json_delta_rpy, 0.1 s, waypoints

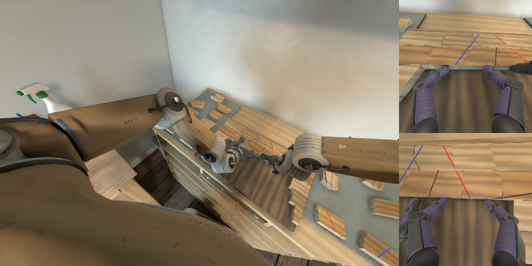R 474 -150 43, 50 -5 -86, -25 -96 -9, 69, tips 0 -43 146, 0 43 147. L 506 -9 42, 81 -25 -53, -24 -97 9, 67, tips 0 42 145, 0 -41 147. Base. Camera 87 33 604, 57 27 -78, 43 -90 0

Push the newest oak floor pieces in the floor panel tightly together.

{"right": {"position": {"x": -1.5, "y": -25.1, "z": 22.7}, "rotation": {"roll": 0.0, "pitch": -0.7, "yaw": 0.2}, "grip": 0.57, "thumb": {"thumb_x": 0.0, "thumb_y": 0.2, "thumb_z": 0.5}, "index": {"index_x": 0.0, "index_y": 1.0, "index_z": -1.0}}, "left": {"position": {"x": -6.1, "y": 21.7, "z": 22.8}, "rotation": {"roll": 0.4, "pitch": 2.8, "yaw": 3.3}, "grip": 0.55, "thumb": {"thumb_x": 0.0, "thumb_y": 0.8, "thumb_z": -0.3}, "index": {"index_x": 0.0, "index_y": -2.0, "index_z": 0.0}}, "base": {"forward": 0.1, "left": -0.1, "turn_left": 0.0}}
